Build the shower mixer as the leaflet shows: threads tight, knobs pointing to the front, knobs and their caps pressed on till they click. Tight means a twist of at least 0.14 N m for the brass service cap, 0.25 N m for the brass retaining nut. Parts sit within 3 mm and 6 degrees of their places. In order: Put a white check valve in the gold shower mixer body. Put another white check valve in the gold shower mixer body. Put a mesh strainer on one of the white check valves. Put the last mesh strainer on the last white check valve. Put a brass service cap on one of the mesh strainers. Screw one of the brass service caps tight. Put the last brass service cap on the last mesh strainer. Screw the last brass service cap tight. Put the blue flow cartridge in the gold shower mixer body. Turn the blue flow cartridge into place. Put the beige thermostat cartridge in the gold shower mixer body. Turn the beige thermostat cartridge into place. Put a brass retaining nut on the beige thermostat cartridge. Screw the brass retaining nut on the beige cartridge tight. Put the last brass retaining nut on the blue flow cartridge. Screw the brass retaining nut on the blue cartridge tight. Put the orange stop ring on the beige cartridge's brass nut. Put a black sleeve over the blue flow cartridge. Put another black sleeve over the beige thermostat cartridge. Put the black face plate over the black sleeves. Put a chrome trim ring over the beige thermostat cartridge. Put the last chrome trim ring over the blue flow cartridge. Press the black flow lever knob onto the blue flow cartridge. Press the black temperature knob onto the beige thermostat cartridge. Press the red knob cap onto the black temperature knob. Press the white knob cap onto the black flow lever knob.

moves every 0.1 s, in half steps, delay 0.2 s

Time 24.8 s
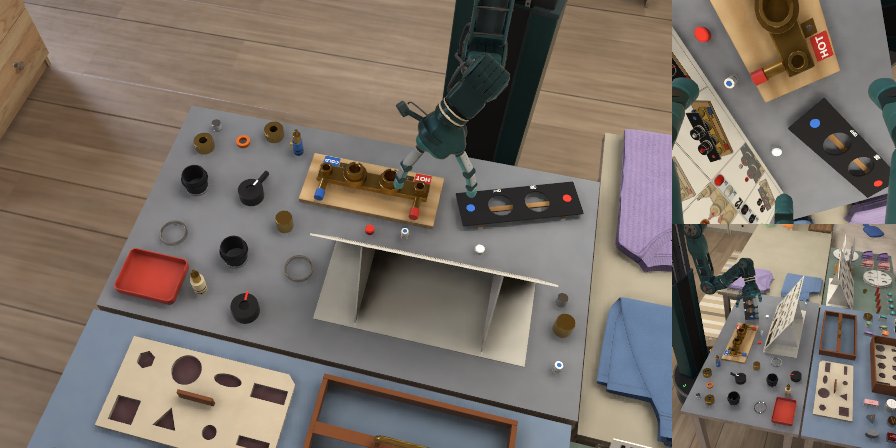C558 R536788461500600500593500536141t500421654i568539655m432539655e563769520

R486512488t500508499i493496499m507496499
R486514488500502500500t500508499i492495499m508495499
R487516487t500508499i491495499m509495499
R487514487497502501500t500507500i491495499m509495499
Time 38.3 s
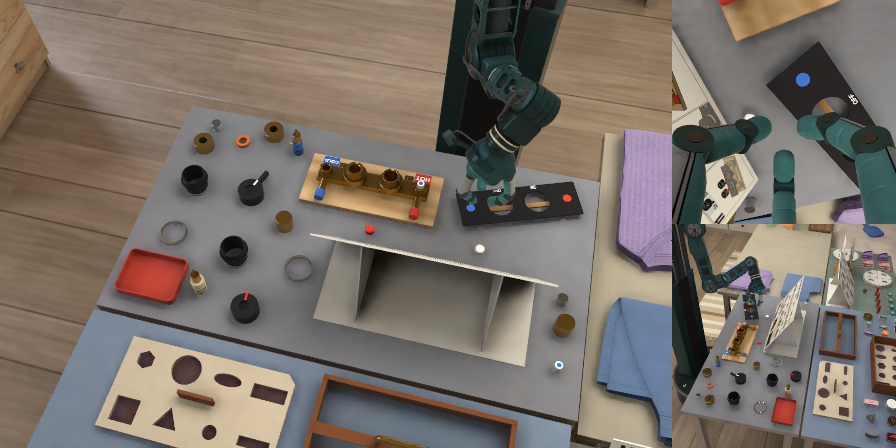C558 R562798452499600500590501544026t500479652i518511652m482511652e566769520

R591486438
R590484440
R589486439
R581486436501502498500
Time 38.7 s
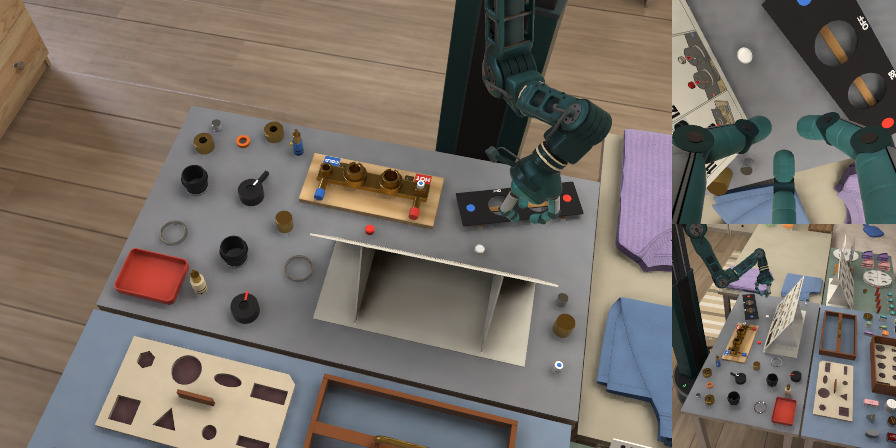C558 R581795439500600500590500543026t500479652i518511652m482511652e574766505

R574486432
R563484424498508499500
R553482417498514499500
R539480412498516499500
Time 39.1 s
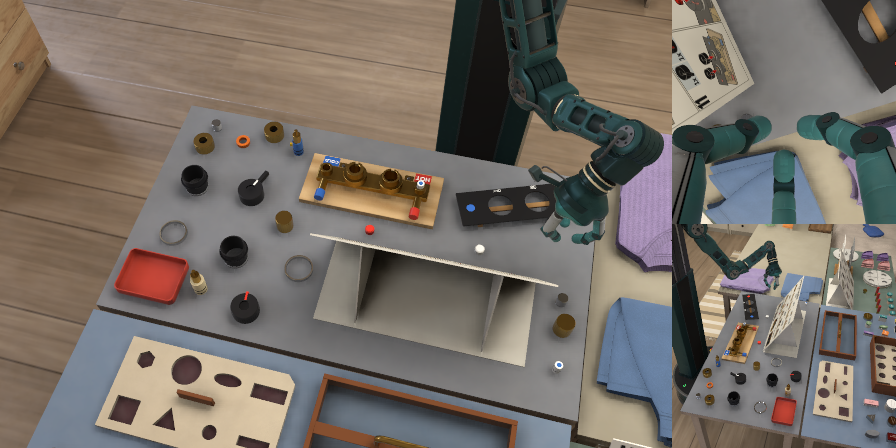C558 R598793426500600501591500542026t500479652i518511652m482511652e584758490

R529480414500516500500
R520486434500512500500
R513490460498506499500
R506496483498502499500
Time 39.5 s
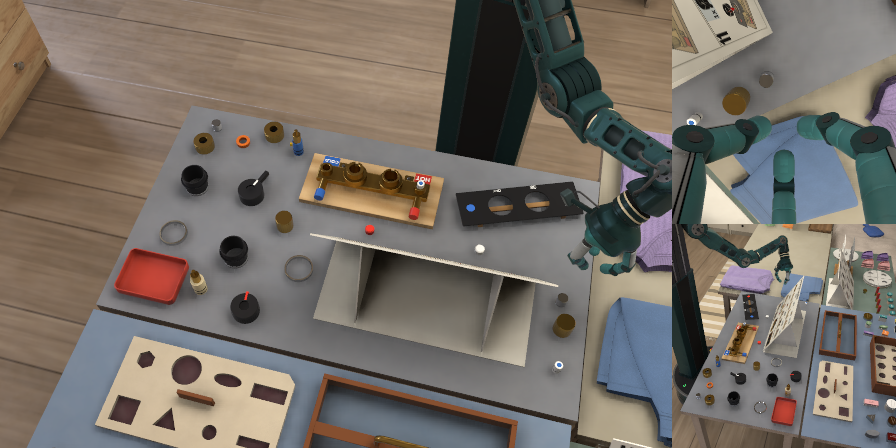C558 R606789408500600501595500531026t500479652i518511652m482511652e593743474

hold
hold
R499494493498496499500
R496488485500490500500
